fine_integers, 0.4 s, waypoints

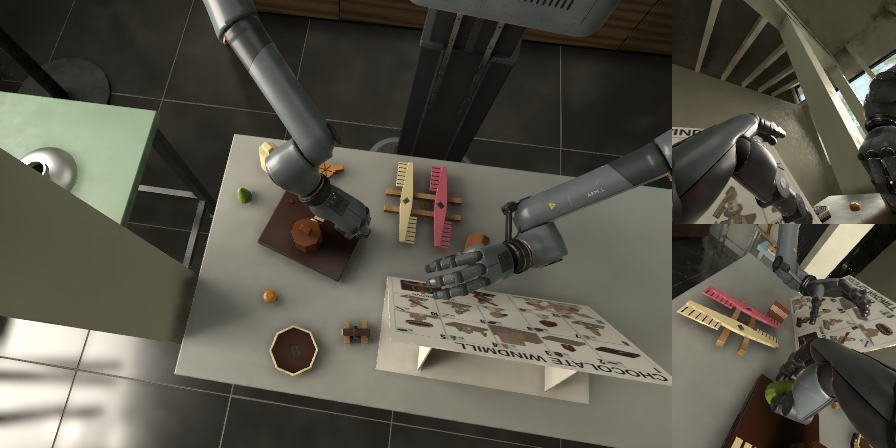R 362 -153 56, 5 5 -100, 23 97 6, 17, tips 17 29 124, 25 63 125, 6 62 125, -13 42 57. L 435 29 152, 38 -86 -34, -43 17 -89, 96, tips 17 13 122, 29 -106 123, 6 -107 125, -18 -107 121. Base. Camera 647 -84 957, -29 -10 -95, -27 96 -2
36220,-15316,5644,3589,30725,879,1696,1692,2910,12355,2497,6317,12485,560,6195,12457,-1347,4201,5695,43494,2894,15179,-9264,23588,-17689,9600,1686,1267,12195,2906,-10603,12347,560,-10696,12457,-1799,-10699,12101,0,0,0

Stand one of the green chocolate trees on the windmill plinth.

36249,-15292,4905,3580,30721,876,237,1792,4195,11979,2403,5584,12281,560,5500,12174,-1324,4122,5738,43499,2894,15173,-9265,23588,-17690,9600,1685,1264,12196,2906,-10598,12349,560,-10690,12459,-1799,-10703,12099,-8,-3,-1
